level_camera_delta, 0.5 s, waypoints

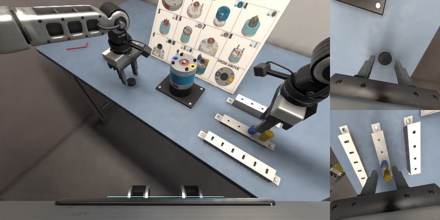R 270 358 190, 0 100 0, 58 0 81, 38. L -133 404 409, 0 100 0, -55 0 -84, 51. Base. Head 0 57. Camera 439, 0 84 54, 100 0 0

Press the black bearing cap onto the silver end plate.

R500500500 L498517501500500500495 E500500
